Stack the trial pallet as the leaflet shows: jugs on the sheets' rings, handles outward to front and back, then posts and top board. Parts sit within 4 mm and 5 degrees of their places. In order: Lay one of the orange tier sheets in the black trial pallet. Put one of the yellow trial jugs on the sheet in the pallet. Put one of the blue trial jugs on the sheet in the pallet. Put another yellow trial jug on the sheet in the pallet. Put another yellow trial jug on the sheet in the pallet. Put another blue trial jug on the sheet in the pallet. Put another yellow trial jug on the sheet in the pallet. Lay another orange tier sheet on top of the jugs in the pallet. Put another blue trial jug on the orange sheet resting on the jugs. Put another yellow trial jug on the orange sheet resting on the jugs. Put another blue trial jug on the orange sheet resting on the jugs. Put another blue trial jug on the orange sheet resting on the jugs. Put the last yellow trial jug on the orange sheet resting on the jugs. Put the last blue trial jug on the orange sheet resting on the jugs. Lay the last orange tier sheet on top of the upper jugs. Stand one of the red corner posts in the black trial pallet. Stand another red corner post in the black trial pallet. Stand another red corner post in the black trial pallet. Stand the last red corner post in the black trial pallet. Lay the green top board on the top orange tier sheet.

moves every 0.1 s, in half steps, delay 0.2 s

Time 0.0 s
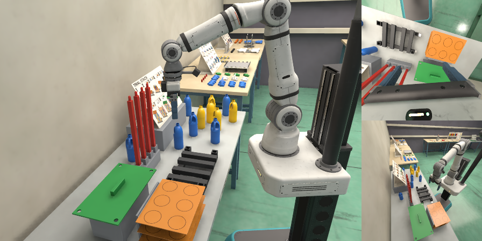C525 R484606492500600500501500400110e573518499

hold
B500500502
B500500507
B500500516
B500500528
R502500498 B500500539
B500501549
R500500498 B501501559
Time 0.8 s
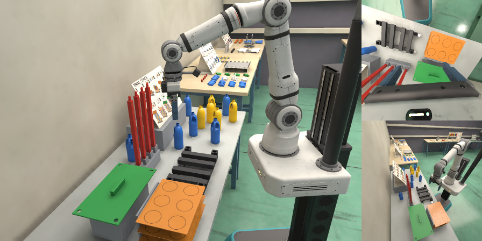C525 R485606488500600500504500400110e573518498

B501501568
B500502577
R502500498 B501503586
B502504595
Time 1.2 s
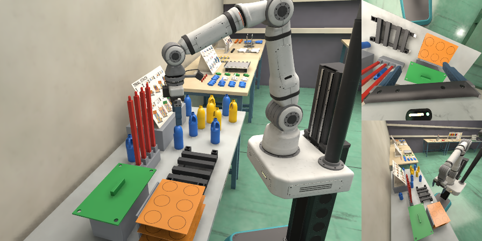C525 R487606474500600500515500401110e574518494

B502504602
B500504609
R504496504 B501506611
R500500496500498500500 B501509611
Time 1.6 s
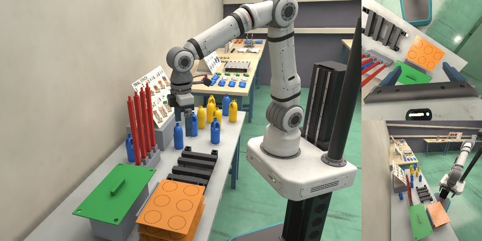C525 R494606452500600500534500406110e576518488

B500507616
B500509619
B503513613
B503514608
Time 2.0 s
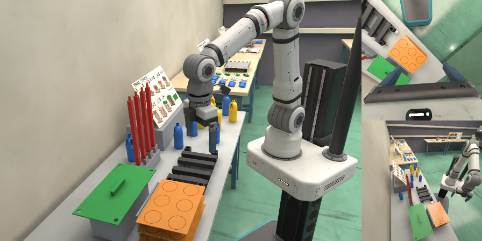C525 R507606429500600500554500416110e578519483

B500509606
B502513605
B504519591
R502508482 B500514584
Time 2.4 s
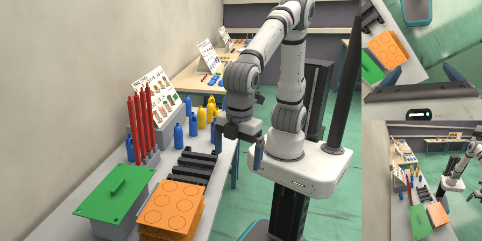C525 R534605404500600499578499437110e586518474

B499513585
B500519578
B498519574
B495517573
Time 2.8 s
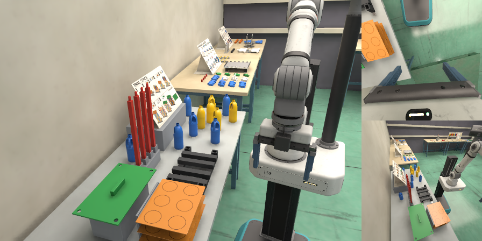C525 R557605388500600499590499456110e591518469

B497520569
R502500498 B500523557
B498521549
B498521543
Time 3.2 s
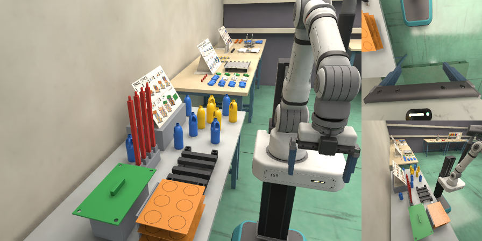C525 R577605380500600499596500472110e596518467

R494496508498502500500 B499523533
B498524528
B499523522
B499524517
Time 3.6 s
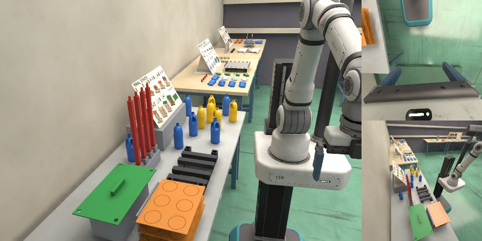C525 R586605379500600499598500480110e598518467

B496524511
B489524509
B482523511
R500496506 B474522515
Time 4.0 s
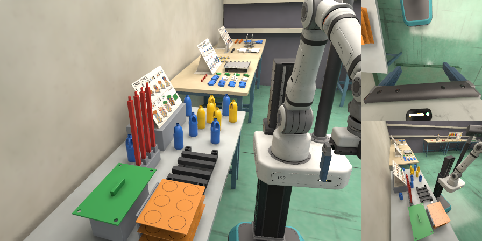C525 R589606380500600500598500481110e599518470

B468521516
B462521517
B456520518
B451519518
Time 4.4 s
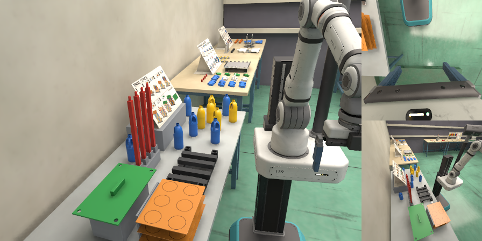C525 R590606392500600500598500480110e601518483

B448518518
B446517518
B444516518
B442516517
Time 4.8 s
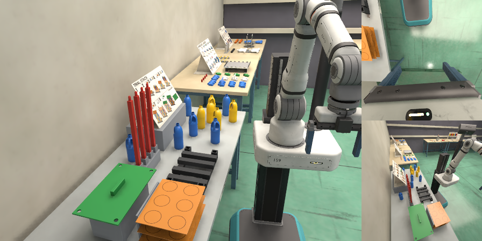C525 R593606411500600499598500480110e605518499

B443515517
R498498502 B445514517
B447513518
B451513518
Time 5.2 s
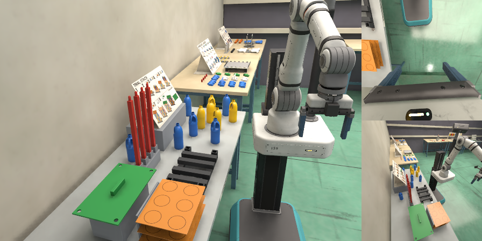C525 R598606435500600499598500479110e609518523

R500500500 B456512517
B462512517
B468511518
B474511518
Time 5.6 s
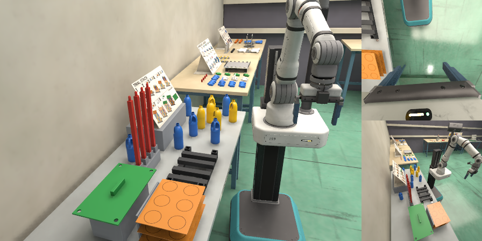C525 R602605458500600499598500479110e614518548

B482511518
B490511518
B497511517
B501511508
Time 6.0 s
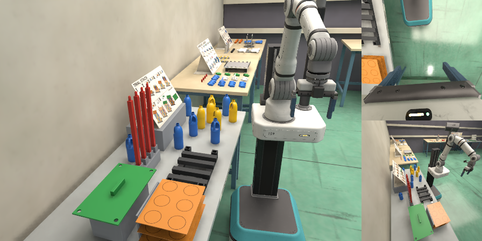C525 R604605468500600499598500479110e616518556

B503511493
B502511475
B502511456
R498500502 B501510439
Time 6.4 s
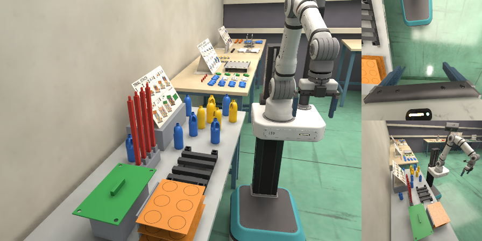C525 R606606468500600499598500481110e617518556

B501510425
R498500500 B501510414
R498500500 B501509405
B501508395
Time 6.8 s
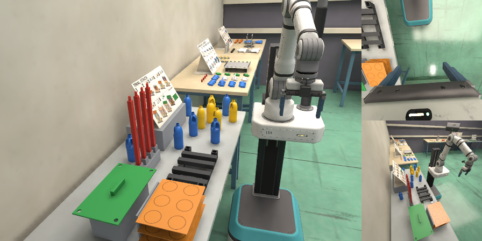C525 R593606470500600500595500470110e613518557

R498500502500502500500 B501508388
B501507383
B501505383
B501505383
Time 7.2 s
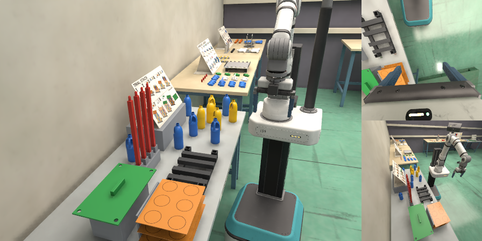C525 R570606479500600500587500451110e608518560

R500500500 B500504383
B501501389
B501500398
B499501406
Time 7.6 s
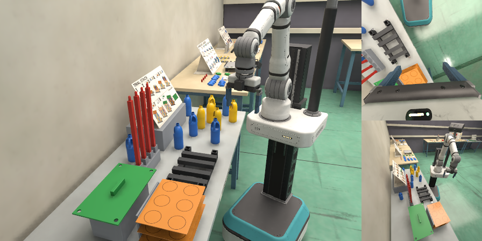C525 R544605496499600500571500430110e600518565

B500499418
B503496436
R490504498 B502497447
R504500496 B501498460
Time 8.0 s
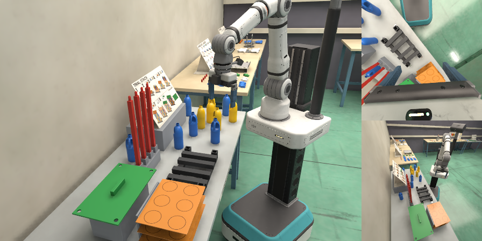C525 R529605512499600500557500418110e596518569

R508496498500498500500
R498500502
R498502498
R504500496
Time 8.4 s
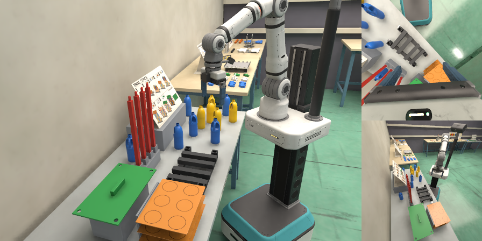C525 R523606518500600500552500414110e595518570

hold
hold
hold
hold
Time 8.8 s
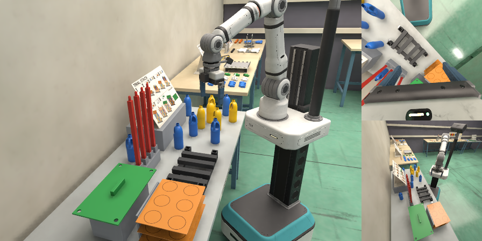C525 R522606518500600500551500414110e595518570

R500504494502498504460 B500500500
R498510486506496508460
R496518472510494512460
R492526460514492518460
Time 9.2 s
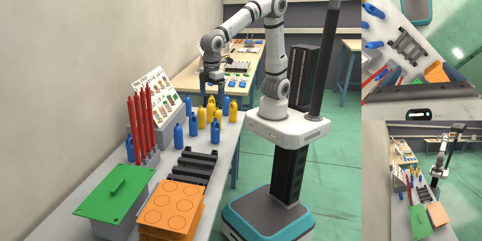C525 R522606518498600501552502415105e595519569

R492534450518490522460
R492540444520490526460
R490542442522490526460
R488540442522488526464
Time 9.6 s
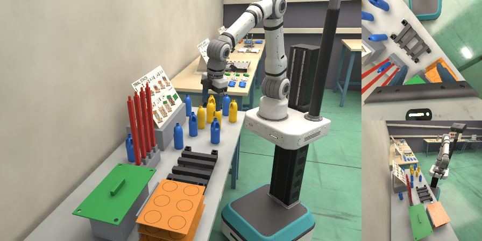C525 R521612509485598511556518419069e592521561

R488538442520488526500
R488536442520488526500
R488536442520488526500
R488538442520488528500
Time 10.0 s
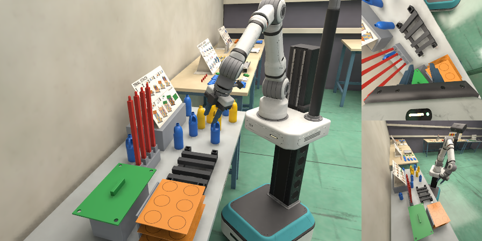C525 R519619498468592523556538427038e589524551

R490538444520488528500
R490538444522488526500
R490538442522488526500
R488536440522488526500
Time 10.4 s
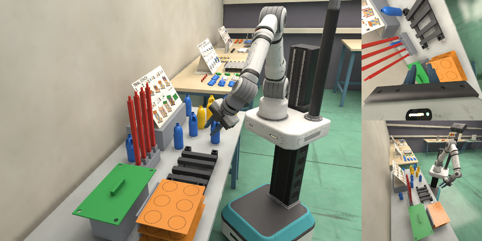C525 R516627486449580532553559438029e586531536

R490534442520488528500
R492534442520488528500
R494534440520488526500
R494534438522488526500
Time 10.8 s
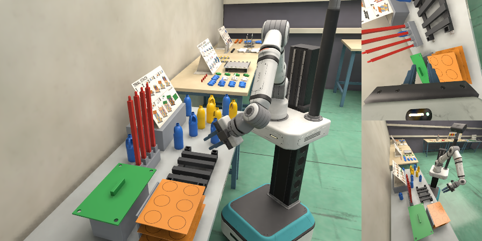C525 R514634474433563539544576453029e585543520

R492534440522488526500
R492534438522488526500
R492532438520488526500
R494532436520486528500
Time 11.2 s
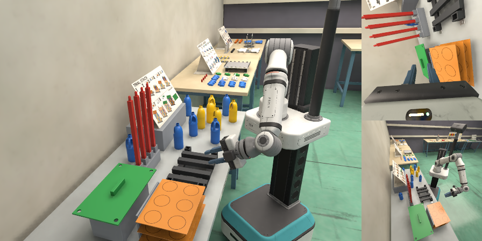C525 R513642461419543541532590469029e585558505

R494532436522486528500
R494532436522488526500
R494530444518490524500
R496526456516490520500
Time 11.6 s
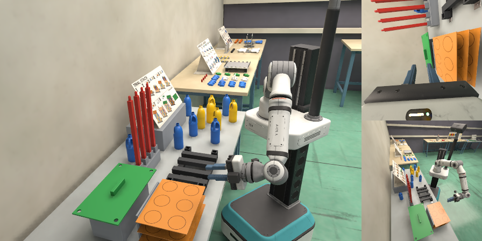C525 R512649446409517538514598488029e586582492

R500518468512492514500
R500512478508494510500
hold
hold
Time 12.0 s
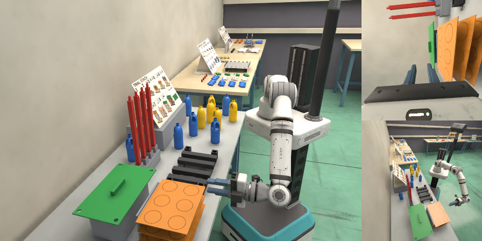C525 R511654438406502534502600499029e586595488

R500498500
hold
R500502500
R498510502
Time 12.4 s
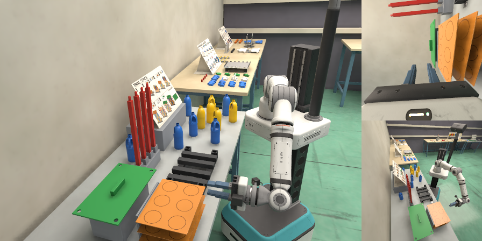C525 R511655437406500533500600500029e586596488

R496522502
R494540502
R492554502
R490568504
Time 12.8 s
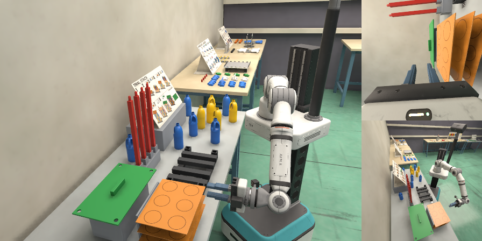C525 R510658437406500533500600500029e586598487

R488574504
R488570504
R490558502
R494542502
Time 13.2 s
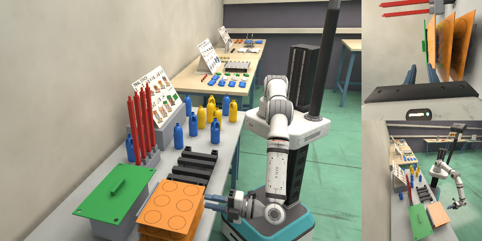C525 R508672438406500533500600500029e584609486

R496528502
R498512502
hold
hold
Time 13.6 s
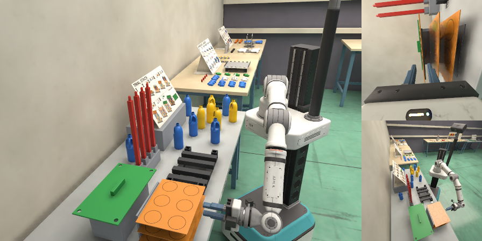C525 R507680438406500533500600500029e583619486

R496500502
R490502502
R482502506
R476500510
R472500512
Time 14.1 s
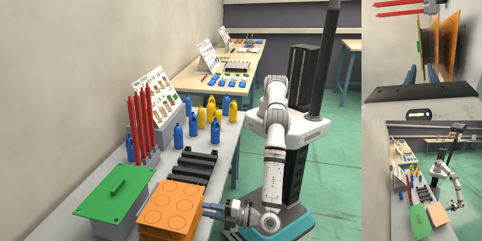C525 R506680438406500533500600500029e582619486

R470500510
R470500510
R474500510
R482500508
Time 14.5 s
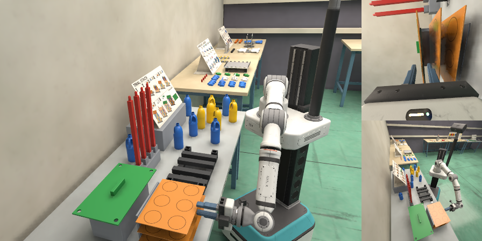C525 R500681440406500533500600500029e579619487

R488500506500500502500
hold
hold
hold
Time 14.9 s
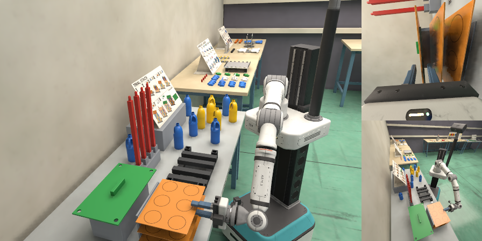C525 R496681442406500533500600500029e576620488

R500498500500500500472
hold
hold
hold
hold
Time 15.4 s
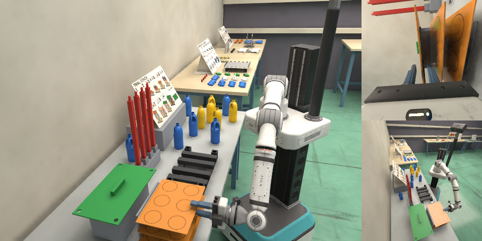C525 R496681442406500533499600500024e576620488

hold
hold
hold
hold
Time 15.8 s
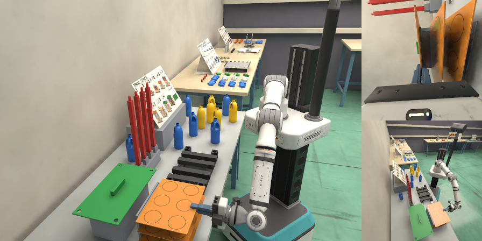C525 R496681442406500533500600500002e576620488

hold
R502492502
R502484502
R504472504
R506466508
R512466522
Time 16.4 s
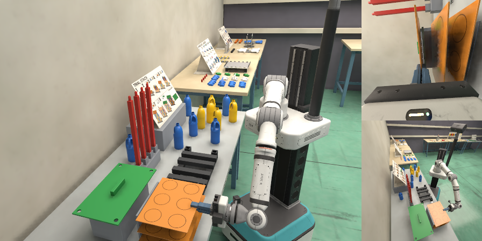C525 R496678442406500533500600500002e576618488

R516476542
R522490564500500498500
R526500578
R528502584
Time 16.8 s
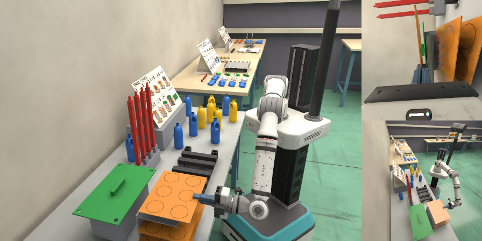C525 R499673448405500532500600500002e577607489

R528500586
R528500586498502498500
R530500588
R530500586
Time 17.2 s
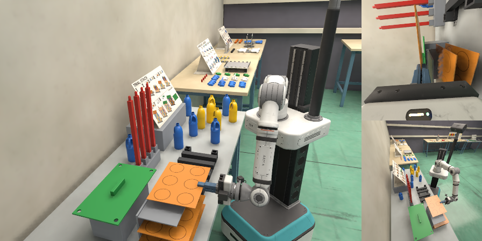C525 R505673468405501532501600499002e577591492

R530502586
R530504582500502498500
R530506582
R530506582
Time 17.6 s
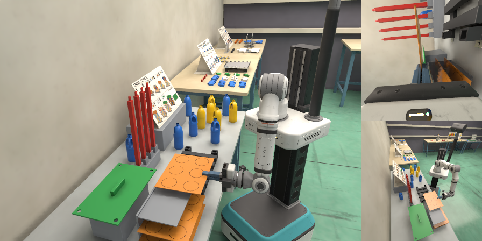C525 R511673483405502532502600499002e577585493

R528506584
R524508586500502498500
R518514586
R512520586498502498500
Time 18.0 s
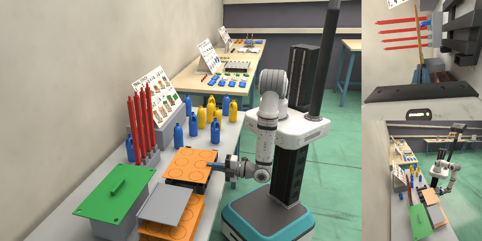C525 R517675503405504532503600498002e577581495

R508526586498500498500
R506528586500500496500
R504530586
R504532580500500496500
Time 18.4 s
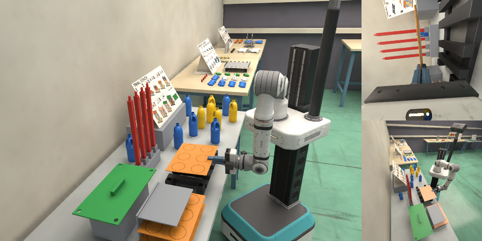C525 R519680521406506532505600498002e572584496

R504536572498500498500
R504546548498502498500
R502556522
R500552506
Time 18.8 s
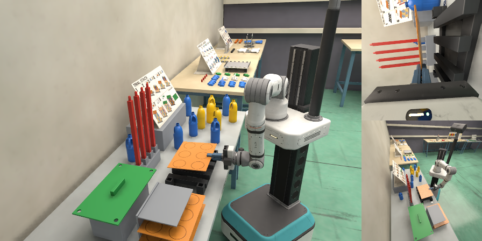C525 R520686534406507532507600497002e566590497

R498544502
R498530502
R500520500
R500510500
